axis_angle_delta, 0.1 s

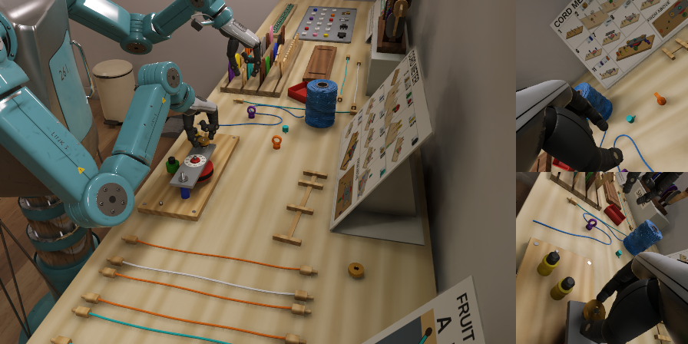R 400 2 87, 0 0 -100, 81 58 0, 18, tips 16 24 125, 15 69 125, 7 44 70. L 536 180 175, 0 0 -100, -95 30 0, 17, tips 15 -25 124, 15 -69 126, 7 -44 74. Base. Camera 376 -909 643, 14 79 -59, 98 -18 -1

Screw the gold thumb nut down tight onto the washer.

right position: 0.0 0.0 0.0; rotation: -0.68 -0.06 -0.73 0.1; gripper: 1.6; thumb: -1.3 0.3 0.0; index: 1.3 -0.3 0.0; middle: 0.0 0.0 -0.1
left position: 0.0 0.0 0.0; gripper: 1.6; thumb: 0.0 -0.1 0.0; index: 0.0 0.0 0.0; middle: 0.0 0.0 0.0
base: 0.0 0.0 0.0
